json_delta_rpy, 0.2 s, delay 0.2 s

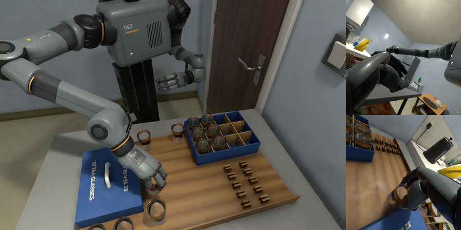R 611 -258 87, 0 0 -100, 91 42 0, 44, tips 17 18 124, 26 77 124, 6 78 124, -13 41 65. L 244 -10 149, -42 -89 -15, -76 44 -47, 15, tips 17 -31 123, 25 -63 124, 6 -63 124, -14 -63 121. Camera 916 -343 627, -64 37 -68, 54 84 -5

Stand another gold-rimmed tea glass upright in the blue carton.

{"right": {"position": {"x": -0.4, "y": 1.6, "z": 41.6}, "grip": 0.28, "index": {"index_x": 0.0, "index_y": -1.1, "index_z": -0.1}, "middle": {"middle_x": 0.0, "middle_y": -1.0, "middle_z": 0.1}, "ring": {"ring_x": 0.0, "ring_y": -0.3, "ring_z": -0.9}}}
